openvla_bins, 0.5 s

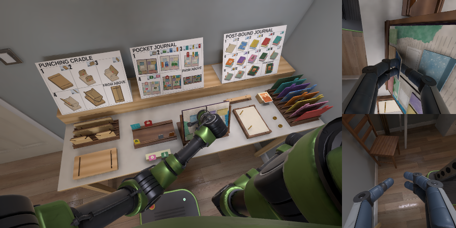R 588 317 633, 13 96 23, -99 15 -5, 21, tips 0 -20 145, 12 18 147, -12 18 146. L 159 71 833, 2 39 92, -24 -89 38, 0, tips 0 7 145, 12 -8 146, -12 -7 146. Base. Camera 1704, 0 -53 -85

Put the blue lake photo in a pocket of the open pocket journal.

128 128 128 128 128 128 43 128 128 128 128 128 128 128 128 128 128 128 128 128 128 128 9 128 135 130 128 123 129 128 123 130 128 128 128
